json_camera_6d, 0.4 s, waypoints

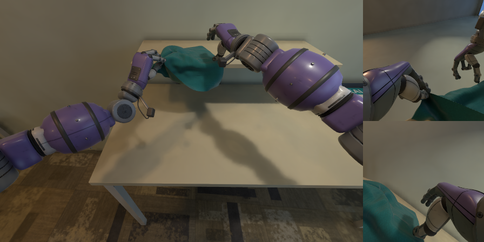R 118 -273 558, -21 -3 98, -19 -98 -7, 60, tips 15 9 124, 24 84 125, 7 84 125, -10 40 66. L -72 -208 518, 44 -52 74, -8 80 60, 0, tips 14 -42 124, 25 -49 125, 6 -48 125, -10 -43 55. Base. Head 0 46. Camera 1295, 0 -70 -72
{"right": {"position": [0.118, -0.273, 0.558], "rotation": [-0.960, 0.203, -0.195, -0.193, -0.979, -0.070], "gripper": 0.060, "thumb": [0.015, 0.009, 0.124], "index": [0.024, 0.084, 0.125], "middle": [0.007, 0.084, 0.125], "ring": [-0.010, 0.040, 0.066]}, "left": {"position": [-0.072, -0.208, 0.518], "rotation": [0.897, 0.318, -0.308, -0.076, 0.796, 0.601], "gripper": 0.000, "thumb": [0.014, -0.042, 0.124], "index": [0.025, -0.049, 0.125], "middle": [0.006, -0.048, 0.125], "ring": [-0.010, -0.043, 0.055]}, "base": [0.000, 0.000, 0.000], "head": [0.001, 0.799]}

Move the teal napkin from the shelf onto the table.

{"right": {"position": [0.118, -0.269, 0.562], "rotation": [-0.960, 0.203, -0.195, -0.193, -0.979, -0.069], "gripper": 0.060, "thumb": [0.015, 0.009, 0.124], "index": [0.024, 0.084, 0.125], "middle": [0.007, 0.084, 0.125], "ring": [-0.010, 0.040, 0.067]}, "left": {"position": [-0.072, -0.208, 0.518], "rotation": [0.897, 0.318, -0.308, -0.076, 0.796, 0.601], "gripper": 0.000, "thumb": [0.017, -0.055, 0.120], "index": [0.022, -0.043, 0.123], "middle": [0.005, -0.042, 0.122], "ring": [-0.010, -0.042, 0.056]}, "base": [0.000, 0.000, 0.000], "head": [0.001, 0.798]}
